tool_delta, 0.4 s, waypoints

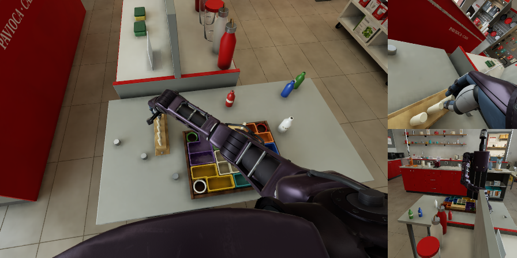R -152 627 413, 0 100 0, -63 0 77, 7, tips 13 29 105, 20 48 105, 5 50 105, -8 33 56, -18 33 50. Base. Camera 698, 0 88 48, 100 0 0

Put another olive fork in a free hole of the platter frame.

R500500488500500500493t501509497i499497498m500496498r500500497l500500498 B500501500
